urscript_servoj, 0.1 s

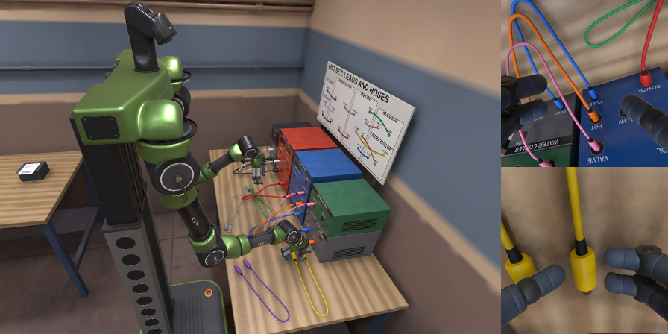R joints -16 8 75 -9 -43 -153, 560 -76 10, 1 15 -99, -100 7 0, 29, tips 0 -24 130, 12 23 131, -12 23 130. L joints -5 -7 133 -30 -94 -120, 461 225 259, 24 -14 -96, 50 87 0, 60, tips 0 39 137, 12 -38 138, -12 -38 138. Torso joints 716. Base. Camera 145 -805 1061, 20 80 -56, 98 -21 4
servoj([-0.2763, 0.1318, 1.3162, -0.1573, -0.7470, -2.6656]) # right
rq_move(196) # right
set_thumb([0.000, -0.024, 0.130]) # right
set_index([0.012, 0.023, 0.131]) # right
set_middle([-0.012, 0.023, 0.130]) # right
servoj([-0.0901, -0.1168, 2.3248, -0.5175, -1.6364, -2.0889]) # left
rq_move(133) # left
set_thumb([0.000, 0.039, 0.137]) # left
set_index([0.012, -0.038, 0.138]) # left
set_middle([-0.012, -0.038, 0.138]) # left
set_torso([0.716])
set_base([0.000, 0.000, 0.0000])

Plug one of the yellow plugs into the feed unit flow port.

servoj([-0.2753, 0.1342, 1.2960, -0.1594, -0.7289, -2.6630]) # right
set_index([0.012, 0.023, 0.130]) # right
set_middle([-0.012, 0.022, 0.130]) # right
rq_move(134) # left
set_thumb([0.000, 0.038, 0.137]) # left
set_index([0.012, -0.037, 0.138]) # left
set_middle([-0.012, -0.037, 0.138]) # left
